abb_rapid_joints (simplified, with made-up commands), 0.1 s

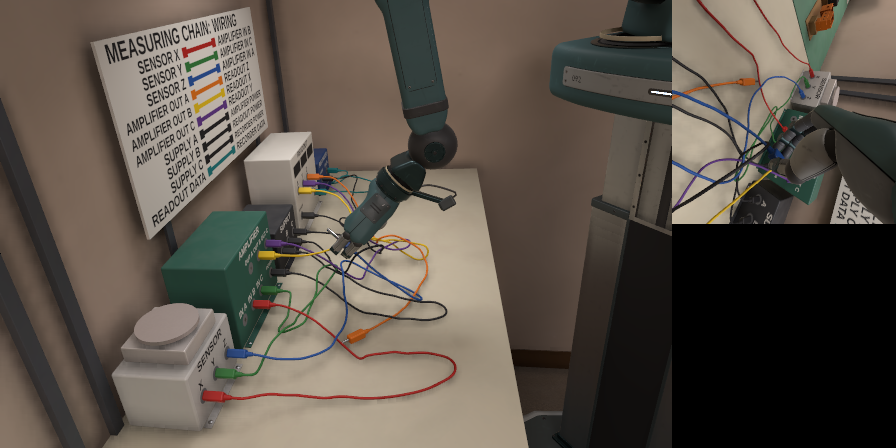R joints 29 63 127 -55 -72, 434 -235 133, 10 -71 -70, 89 38 -25, 9, tips 16 36 123, 23 60 125, 6 60 125. Torso joints 849. Base. Camera 751 503 567, -34 -83 -44, -91 41 -9
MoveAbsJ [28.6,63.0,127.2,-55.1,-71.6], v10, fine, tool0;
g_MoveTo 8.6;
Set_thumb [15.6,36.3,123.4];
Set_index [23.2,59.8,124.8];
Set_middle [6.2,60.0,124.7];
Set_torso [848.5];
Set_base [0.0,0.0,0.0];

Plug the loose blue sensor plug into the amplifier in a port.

MoveAbsJ [27.3,61.9,125.3,-49.6,-72.5], v300, fine, tool0;
g_MoveTo 0.0;
Set_thumb [16.9,59.2,113.9];
Set_index [21.6,49.2,121.1];
Set_middle [5.6,49.1,120.2];
